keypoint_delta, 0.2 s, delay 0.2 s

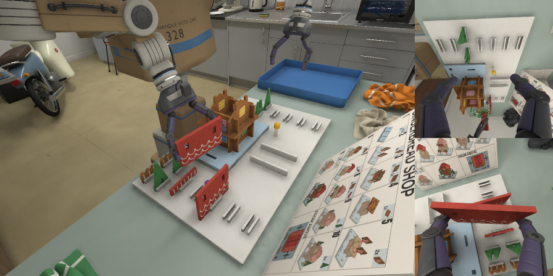R -43 340 431, 40 84 -37, -81 13 -57, 122, tips 0 -71 147, 0 68 147. L 272 297 803, -22 94 -27, 79 1 -62, 100, tips 0 59 146, 0 -58 146. Base. Camera 528, -4 61 79, 100 7 0

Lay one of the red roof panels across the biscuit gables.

R526467520480510481481517541t500527505i500457502 L500500500497500503504500497t500500500i500500500 B500500500
